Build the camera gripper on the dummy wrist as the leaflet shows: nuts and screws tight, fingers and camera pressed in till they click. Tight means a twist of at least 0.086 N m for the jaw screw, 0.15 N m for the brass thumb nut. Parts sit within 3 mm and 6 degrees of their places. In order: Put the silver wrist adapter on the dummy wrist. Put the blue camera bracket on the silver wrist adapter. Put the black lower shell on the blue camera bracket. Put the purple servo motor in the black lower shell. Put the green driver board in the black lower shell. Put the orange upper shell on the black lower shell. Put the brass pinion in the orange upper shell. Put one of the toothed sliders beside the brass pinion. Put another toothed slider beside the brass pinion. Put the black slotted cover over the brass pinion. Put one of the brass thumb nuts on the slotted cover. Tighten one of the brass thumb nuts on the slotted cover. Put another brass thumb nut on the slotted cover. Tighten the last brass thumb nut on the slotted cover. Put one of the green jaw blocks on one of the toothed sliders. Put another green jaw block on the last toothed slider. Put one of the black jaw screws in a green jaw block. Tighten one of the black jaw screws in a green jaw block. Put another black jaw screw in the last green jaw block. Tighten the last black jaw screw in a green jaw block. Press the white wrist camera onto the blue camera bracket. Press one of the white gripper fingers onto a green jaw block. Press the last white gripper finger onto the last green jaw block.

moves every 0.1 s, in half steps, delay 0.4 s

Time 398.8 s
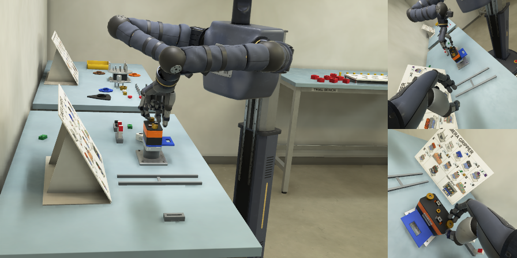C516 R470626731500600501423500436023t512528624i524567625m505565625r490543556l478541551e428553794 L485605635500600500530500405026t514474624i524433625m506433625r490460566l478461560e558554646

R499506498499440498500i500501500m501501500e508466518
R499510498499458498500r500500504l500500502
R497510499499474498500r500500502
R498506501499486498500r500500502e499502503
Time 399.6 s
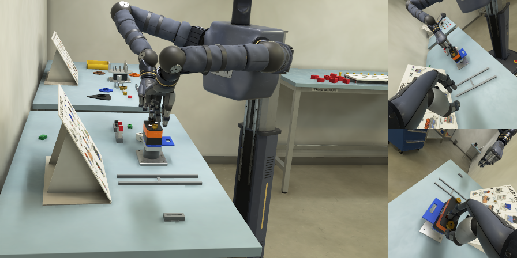C516 R470627732500600500521500402024t514527624i524566625m506567625r490541564l478540557e427542816 L485605635500600500530500405026t514474624i524433625m506433625r490460566l478461560e557554647

hold
Rt501503500i500497500m500497500
Rt501504500i500496500m500496500
Ri500496500
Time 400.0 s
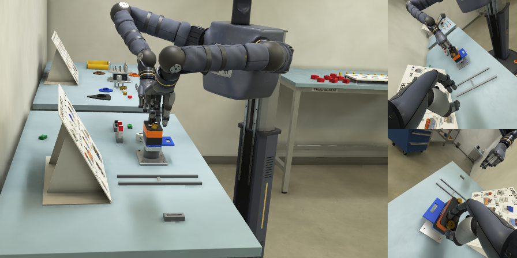C516 R470628732500600500524500403024t514527624i524566625m506567625r490541566l479540559e427543817 L485605635500600500530500405026t514474624i524433625m506433625r490460566l478461560e557554646

Rt500503500i500496500m500496500
R501500502500504500500t500498500i500496500m500501500
R501500502500518500500i500495500
R501502502500536500500t500504499i500499499m500497499
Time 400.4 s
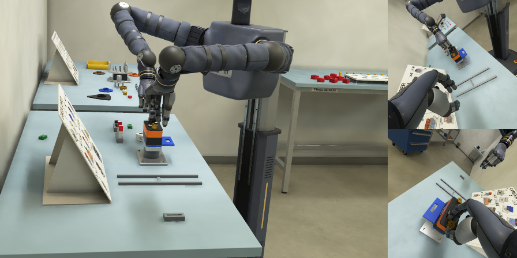C516 R470628732500600500524500403019t515530624i524563625m506564625r490541566l478539559e427543817 L485605635500600500530500405026t514474624i524433625m506433625r490460566l478461560e557554646

R501502502500562500500t501513497i499495498m500493498r500500497l501501498
R501500502500586500500t502520494i498492496m499489496
R500500500500602500500t502519494i498491497m499488496r500500497l501501497
R497500499501608502500t503517494m499487495r500500497e505534395
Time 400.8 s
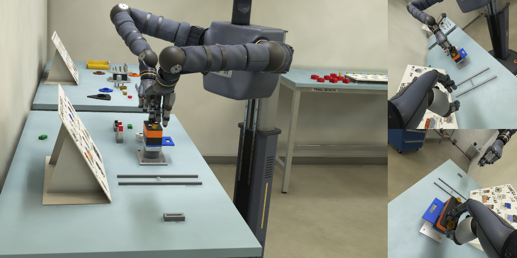C516 R470628732500600500515500401019t515529624i524560626m506565625r490541566l478539559e427545817 L485605635500600500530500405026t514474624i524433625m506433625r490460566l478461560e557554647

R498498501501604502500r500500497l500500498
R496498502501594502500t504514496i499494498r500500497l500500498
R495500504501578502500t505516494i499494498m499486494r500500497l500500498e521522417
R496500506501560502500l500501498e522500434
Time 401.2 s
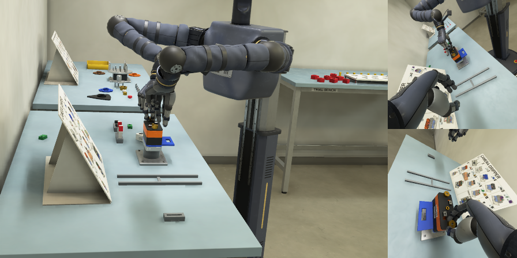C516 R471628731501600500453501412012t514535623i524559624m506565626r490541563l479540557e425556810 L485604635500600500530500405026t514474624i524433625m506433625r490460566l478461560e558554646

R497498508501540502500t503517494i498494498m499484493r500501497l500501498e518486455
R498498510503524501500m499483493l500501498e512484473
R498498510503512501500e507488486
Rt505517494r499501498l500501498
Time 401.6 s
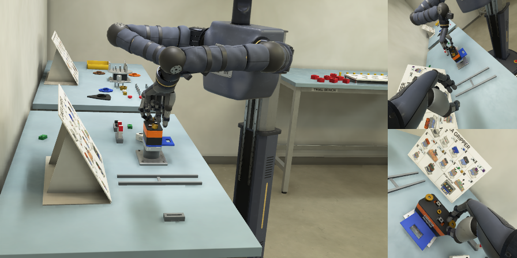C516 R471628730500600499410500456011t514535623i524556624m507565626r490540560l479540554e428562790 L485605635500600500530500405026t514474624i524433625m506433625r490460566l478461560e558554646

hold
hold
Rt504513496i499496499m499487495r500501500
Rt499503499i500499500m500496499r500500501
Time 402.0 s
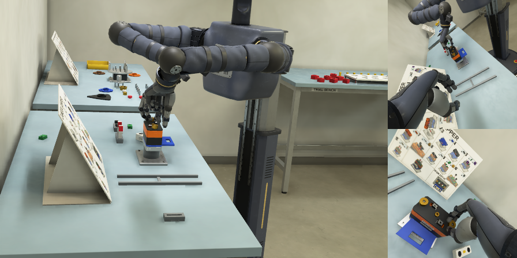C516 R471628730499600500405499470011t513535623i524556624m507566626r490541557l478541552e431559783 L485605635500600500530500405026t514474624i524433625m506433625r490460566l478461560e557554646

Rt497498500i500501500m500501500l500500501
Rt497497500i500502500m500502500
Rt497496500i500503500m500503500
R497502508t498495500i499503499m500504499
Ri499502499
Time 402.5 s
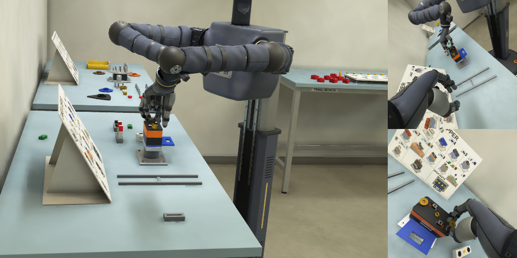C516 R470628730499600500405499470010t517536623i524556625m507566626r490542556l478542551e431559783 L485605635500600500530500405026t514474624i524433625m506433625r490460566l478461560e557554647

Rm500500499
Rm500498500
hold
Ri499498499
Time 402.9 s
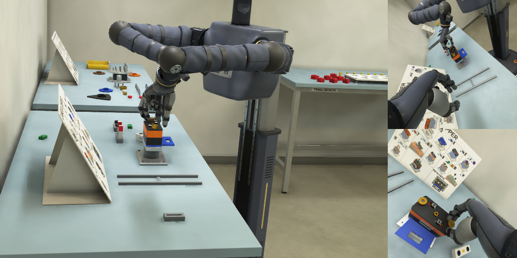C516 R470627731499600500404499471019t514531623i525562625m507570626r490542557l478542552e431559783 L485605635500600500530500405026t514474624i524433625m506433625r490460566l478461560e557554647

hold
Ri499497499
Rt501498501i499502501m499498500r500498509l501497508
R498496501499496498500i499503501r500499506l501498506
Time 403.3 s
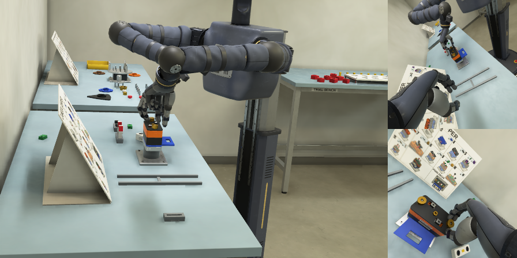C516 R470628731499600500404499471022t514529623i524564625m507569626r490542557l478542552e431559783 L485605635500600500530500405026t514474624i524433625m506433625r490460566l478461560e557554647

R496494502499486498500r500499505
R496490502499468498500i500502500r500500502l500500502
R498490501500446500500i501501500r500500502
R498490501500422500500i501500500r500500502e478472586
R499492503500404500500l501500501e479470609
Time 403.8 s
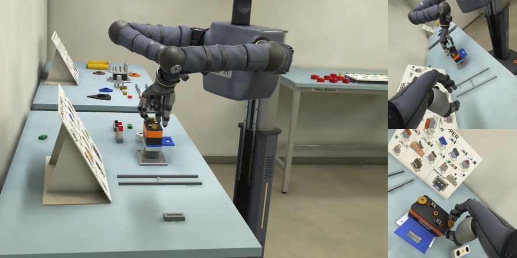C516 R470627731500600500405500468024t515527624i523566625m506567626r490540563l478539557e431559784 L485605635500600500530500405026t514474624i524433625m506433625r490460566l478461560e557554647

R499496503497402499500r500500501e487478612
R501502502497410499500
R500506500497428499500
R499508498499446498500
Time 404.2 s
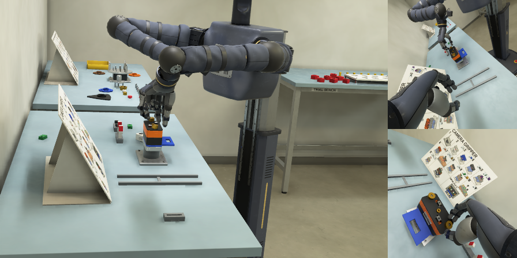C516 R469625731500600501429501429025t515527624i524567625m506567626r490540565l478539559e427555795 L485605635500600500530500405026t514474624i524433625m506433625r490460566l478461560e557554647

R499508498499466498500
R497508499500480500500
hold
hold
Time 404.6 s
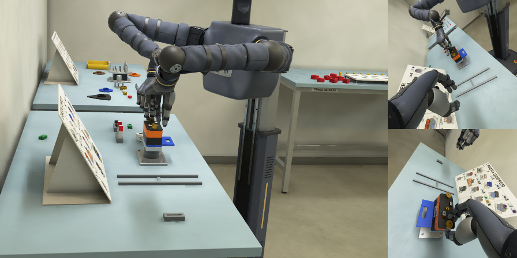C516 R469626732500600500482500402025t515527624i524567625m506567626r490540566l479539560e425551814 L485604635500600500530500405026t514474624i524433625m506433625r490460566l478461560e557554646

R503498501499500498500
hold
R500500500
Rt500505500i500496500m500495499
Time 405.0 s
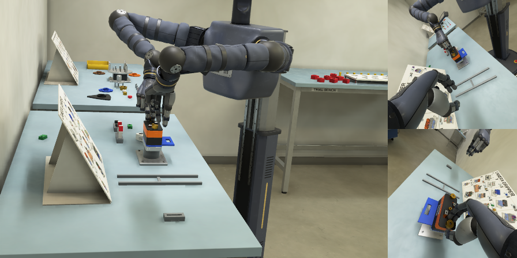C516 R469627732500600500495500400025t515527624i524567625m506567626r490540566l479539560e425551817 L485605635500600500530500405026t514474624i524433625m506433625r490460566l478461560e557554646

Rm500494499
Rt500505500i500495500m500494500
Rt500505500i500495500m500495500
R501502502500504500500t500504499i499499500m500499500
R501502502500522500500t501512496i499496498m500496497r500500498l500500498e498506490
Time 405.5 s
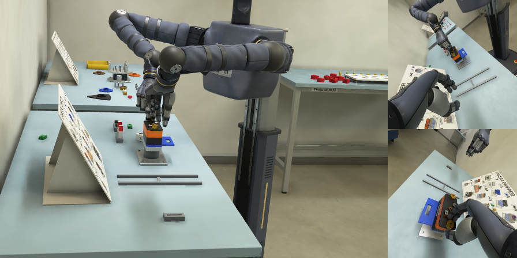C516 R469627732501600500495500400023t515528624i524566625m506566626r490540566l479539560e425551818 L485605635500600500530500405026t514474624i524433625m506433625r490460566l478461560e557554646

R501502502500546500500t502519493i498492497m500492496r500500497
R502502499501576502500t503520492i498490496m500489495l500500497e496526439
R501500497501600502500t504519493i498489496r500500497
R501498497500604500500i498489497r500500497l501501498e511524389
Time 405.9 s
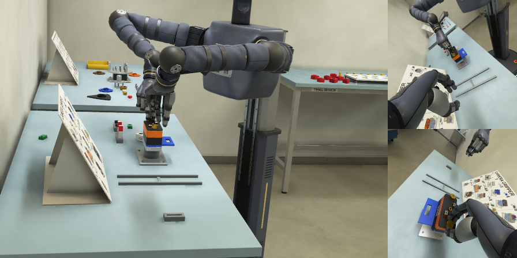C516 R469627732501600500494500400016t515531625i524562626m506562626r490540566l479539560e425551818 L485605635500600500530500405026t514474624i524433625m506433625r490460566l478461560e557554646

R499498498500596500500t508519494i498490497m499488495l501501498
R502498499501578502500t511519494r500500497l501501498e521516411
R502498499503560501500
R503498497502540499500t514519494m499493497r500501497l500500498e514504457
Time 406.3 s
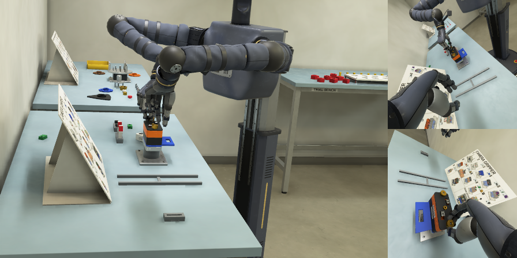C516 R470628732501600500446500416013t511534623i524562625m507562625r490540563l479539557e425556805 L485604635500600500530500405026t514474624i524433625m506433625r490460566l478461560e557554647

R505498496500524500500e510494472
Rt515519493i498489496r500501498l500500498
hold
R502498495502500499500
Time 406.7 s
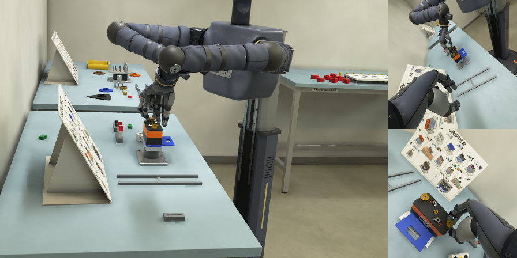C516 R469628732500600500408500460010t508535623i524561625m507559624r490540560l479541554e429560788 L485605635500600500530500405026t514474624i524433625m506433625r490460566l478461560e557554647

Rt515517494i497487496m500496498r500501499l500501499
R503498492
Rt511513496i497490497m500498499
Rt504505499i499496499m500499500l500499500
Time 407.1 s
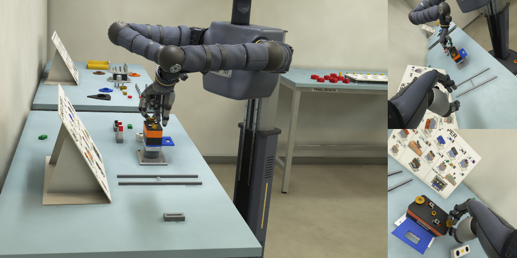C516 R469628732500600499404500471009t509536623i525562625m506557623r490541557l479541552e430560785 L485604636500600500530500405026t514474624i524433625m506433625r490460566l478461560e557554647

Rt500499500i501501500m500501500r500499501
Rt500498500i501502500m500502500
Rt501497500i501503500m500503500
R502500495t501496500i500504500m500504500
Rt504494501m500507501r500500502l501499502
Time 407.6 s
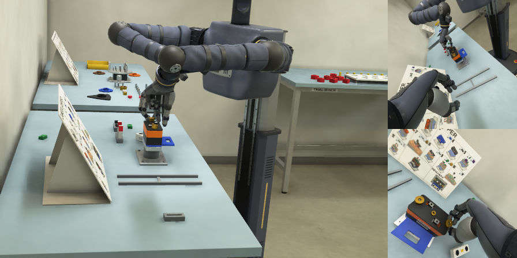C516 R469628732500600500404500471009t510536623i524563625m506557623r490542557l478541551e430560785 L485604636500600500530500405026t514474624i524433625m506433625r490460566l478461560e557554646

Rt506493501i499501500m501508501r499501504l501499505
Rt505496501m501507501r500499506
Rm500502501r500499503
Rr500500502l500500502
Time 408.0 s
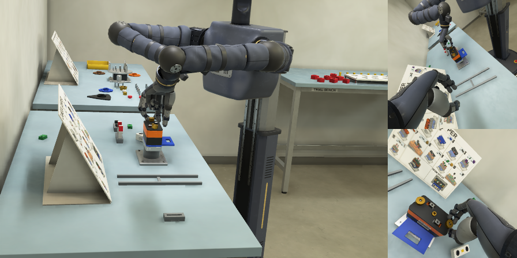C516 R469627732500600500404500471017t509532623i525566626m506561624r490541557l478540552e431560784 L485604635500600500530500405026t514474624i524433625m506433625r490460566l478461560e557554646

Rr500500502l500500502
Rm500499500
Rr500500502l500500502
Rr500500502
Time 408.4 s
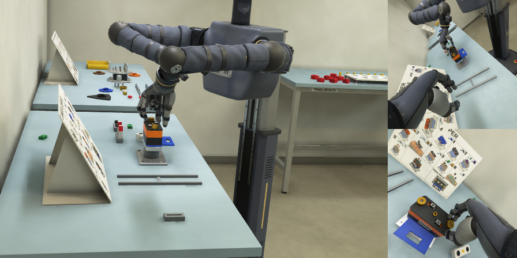C516 R470628731500600500404500470027t514526624i524567626m506568625r490540563l479539556e431560784 L485605635500600500530500405026t514474624i524433625m506433625r490460566l478461560e558554646

R500498500
R500486500e502482499
R500472500e503462501
R501462502e505448502
R501460502e506456504
R500474500e503474503
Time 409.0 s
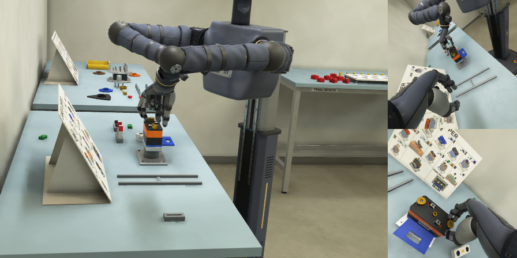C516 R470627731501600500404501470026t514526624i524567626m506567625r490541566l478539559e431560784 L485605635500600500530500405026t514474624i524433625m506433625r490460566l478461560e557554647

R500490500
hold
hold
hold
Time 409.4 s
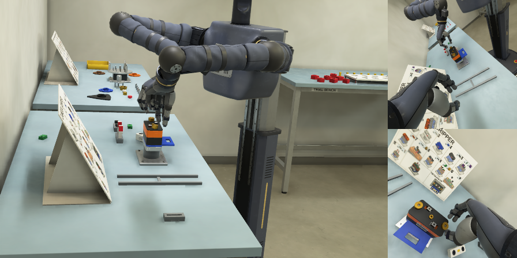C516 R470620731500600500404500470026t514526624i524567626m506567625r490541566l478539559e431551785 L485605635500600500530500405026t514474624i524433625m506433625r490460566l478461560e557554646

Rt500496501i499506501m500497498
Rt500485502i497518502m499484486
Rt500472501i494530501m499479469
Rt501468498i495528498m500481458
Rt501475497i494521496m501492465
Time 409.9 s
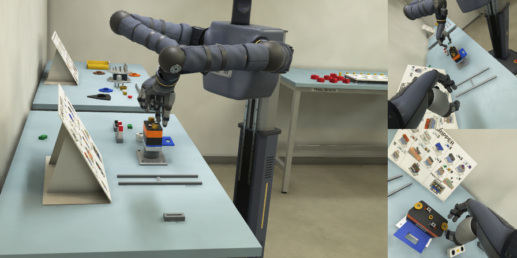C516 R469619731500600500404501470026t514526624i524567626m506567625r490541566l478539559e432549785 L485605635500600500530500405026t514474624i524433625m506433625r490460566l478461560e557554646

Rm501497483
Rm501499494
Rm500500497
hold
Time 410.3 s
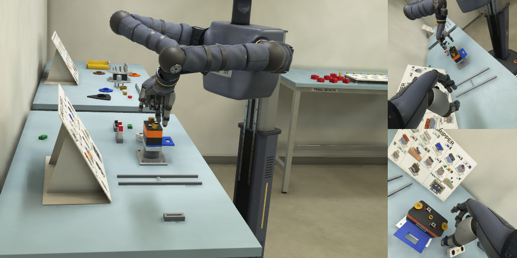C516 R469619731500600500404501470055t515501626i519596627m505545595r490541566l478539559e432549785 L485605635500600500530500405026t514474624i524433625m506433625r490460566l478461560e557554647

hold
hold
R479508522500488500500t500506502i500498501
R457516547500476500500t500516502i500489501
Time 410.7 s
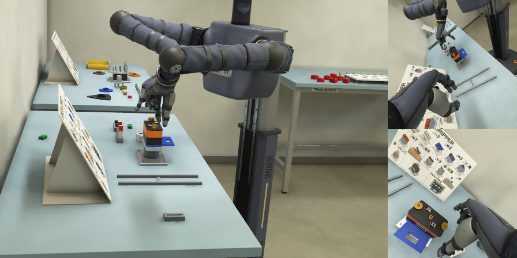C516 R470619731500600500404500470071t515488623i516604624m506543576r490541566l478539559e432549785 L485605635500600500530500405026t514474624i524433625m506433625r490460566l478461560e557554646

R439522570500466500500t500517501i500488501
R429526583498458501500i500488500e482508675
R424528587497454499500t499509499i499489499e503514705
R429528589499454498500t499512500i499488500e529526716
R438530594500452500500t500508500i500489500e559532710
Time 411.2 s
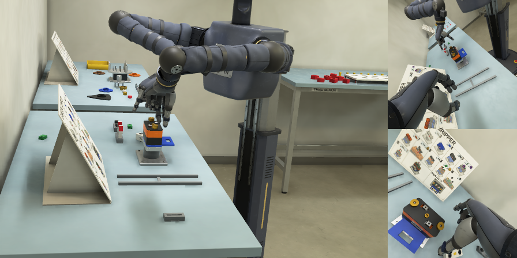C516 R465621735500600501407501462063t515493624i516600625m506543575r490541566l478539559e428550794 L485605635500600500530500405026t514474624i524433625m506433625r490460566l478461560e557554646

R447532599500450500500t500505500i500494500
R458528594498454501500t500498500i500499500
R470526587498458501500t500506499i500493499m500500499r500500499
R477526584500458500500t500499500i500499500r500499500
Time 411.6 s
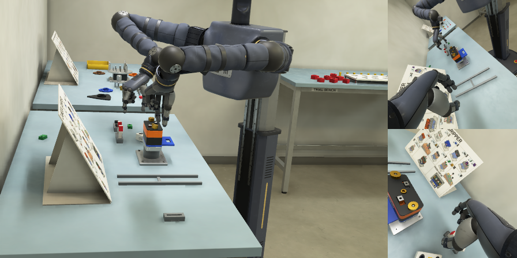C516 R449627753501600500424501435039t515510624i515584625m506543575r490541566l478539559e428553836 L485604635500600500530500405026t514474624i524433625m506433625r490460566l478461560e557554646

R482526584500458500500t501509499i501491499m500500498r500500499l501500499e596538583
R486526584500460500500t500500501i500503501m500500501r500500501l501500500e585516561 Le498496501
R494526587501460502500m500500501e573496549
R504526590501458502500l500500501e569496538
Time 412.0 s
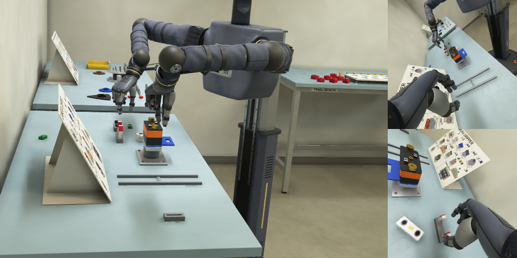C516 R440633773501600500450500413031t515514624i515577625m506543574r490541566l478539559e447563872 L485604635500600500530500405026t514474624i524433625m506433625r490460566l478461560e557554646

R510524594501456502500t500499500e569502534
R515528602500454500500
R518530597500456500500r500500499
R514534574500464500500
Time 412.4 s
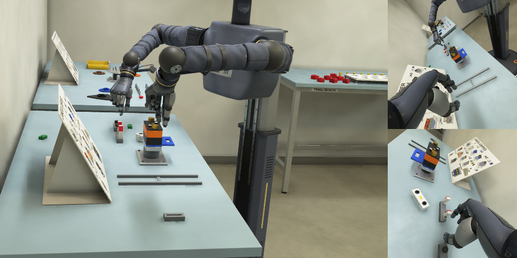C516 R437639791501600500477500403027t515518625i515576626m506543574r490540566l479539559e465567887 L485605635500600500530500405026t514474624i524433625m506433625r490460566l478461560e557553647

R509534546502476499500
R504532520501488497500
R502526506
hold
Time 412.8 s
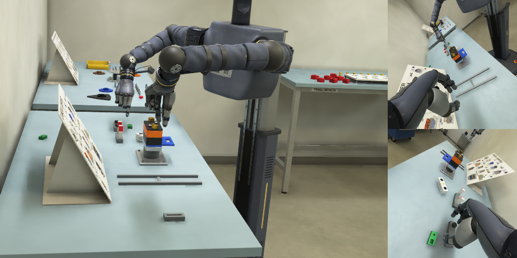C516 R439645812500600500509500400029t515517625i515578626m506543574r490540567l479539560e480568893 L485604635500600500530500405026t514474624i524433625m506433625r490460566l478461560e557553647

hold
R500500500
R500500500
hold
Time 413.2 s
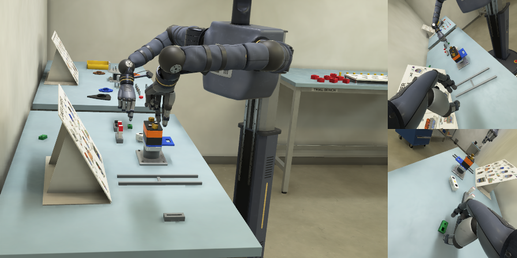C516 R440651818501600500519499402029t515517625i515578626m506543574r490540566l479539560e479568893 L485605635500600500530500405026t514474624i524433625m506433625r490460566l478461560e557553647

hold
R501516497501498502500
R500530496
R499530498
R500524500
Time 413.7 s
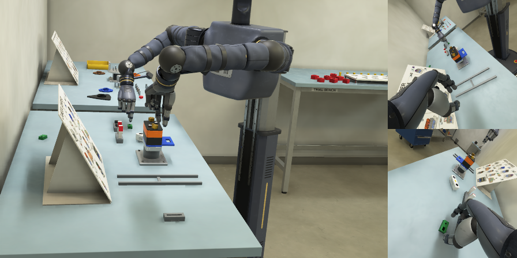C516 R440652818501600500520500402029t515517625i515578626m506543574r490540566l479539560e479568893 L485605635500600500530500405026t514474624i524433625m506433625r490460566l478461560e557553647

R500522500
R500520500e482492494
R500512500
hold
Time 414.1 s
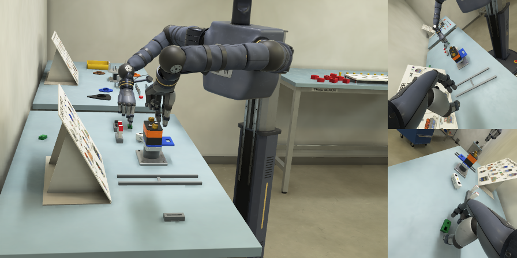C516 R440656818500600500520500402029t515517625i515578626m506543574r490540566l479539560e476568892 L485605635500600500530500405026t514474624i524433625m506433625r490460566l478461560e557553647

hold
hold
Rt500505500i500494500
hold
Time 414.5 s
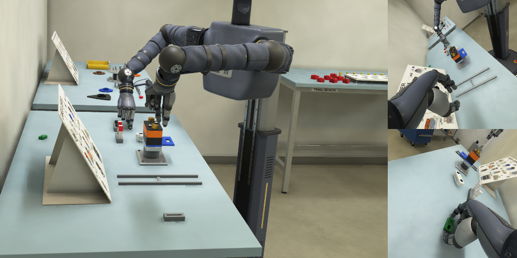C516 R440660818500600500520500402029t515517625i515577626m506543574r490540566l479539560e473567891 L485605635500600500530500405026t514474624i524433625m506433625r490460566l478461560e557553647

Rt500505500
Rt500505500i500493500
Rt500504500i500493500
Rt500505500i500493500
Rt500501500i500496499
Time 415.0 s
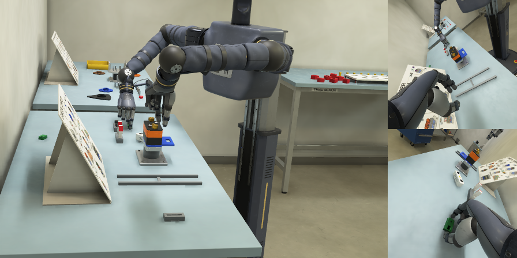C516 R440660818500600500520500402023t515521625i515574626m506543574r490540566l479539560e473567891 L485605635500600500530500405026t514474624i524433625m506433625r490460566l478461560e557553647

Rt500505499i500492498m500500499l500500499
Rt500509498i501488497m500500497r500500497l500500497
Rt501513497i502487497
Rm500500497r500500497l501500497
Rt501513497i502487497m500500497r500500497l501501498
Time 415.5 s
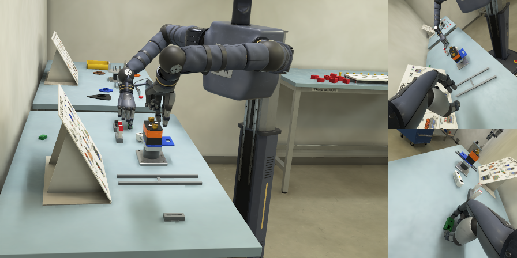C516 R440660818500600500520500402018t515524625i515570626m506543574r490540566l479539560e473567891 L485605635500600500530500405026t514474624i524433625m506433625r490460566l478461560e557553647

Rm500500497l501501498
Rm500500497r500500497l500500498
Rt501512497m500500497r500500497l500500498
hold
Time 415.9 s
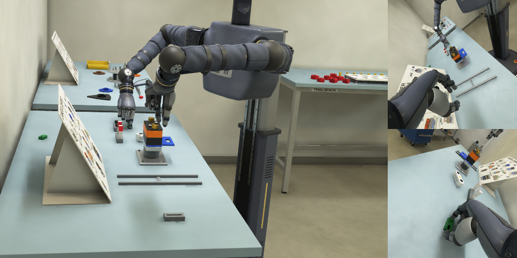C516 R440660818500600500520500402016t515525625i515569626m506543571r490540563l479539557e473567891 L485605635500600500530500405026t514474624i524433625m506433625r490460566l478461560e557553647

Rm500500497r500501497l500501498
hold
hold
R500488500m500501498r499501499l500501499
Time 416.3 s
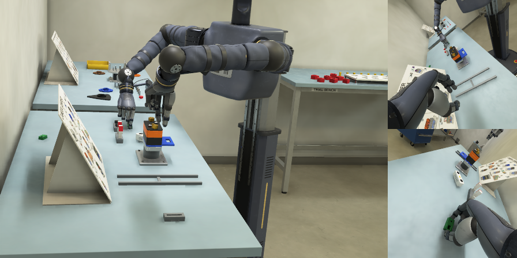C516 R440660818500600500520500402016t515525624i515569626m506543568r491540560l479540554e473567891 L485605635500600500530500405026t514474624i524433625m506433625r490460566l478461560e557553647

R500470500
R500446500
R502426499m500501499r500502499l500500499
R502400499
R501384497
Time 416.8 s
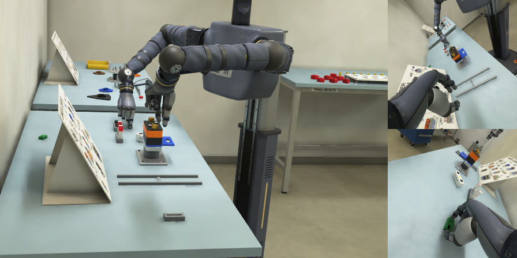C516 R440659818500600500520500402016t515525624i515569626m506544564r490541557l479541552e474567891 L485605635500600500530500405026t514474624i524433625m506433625r490460566l478461560e557554647

R504378489500496500500e529504507
R508386473500488500500e503508501
R518422436500470500500e448504485
R531462400499454498500
